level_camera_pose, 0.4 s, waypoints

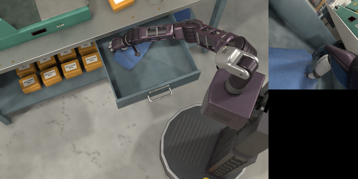R -131 1845 801, -1 99 15, -100 0 -8, 51, tips 13 8 105, 18 71 105, 4 71 105, -10 71 102, -22 70 93. Camera 2571, -3 95 31, 100 3 0
R467961450499599515400500492051t500500500i500500500m500500500r500500500l500500500

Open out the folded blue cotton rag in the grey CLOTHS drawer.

R467962450499599515400500492051l499504499
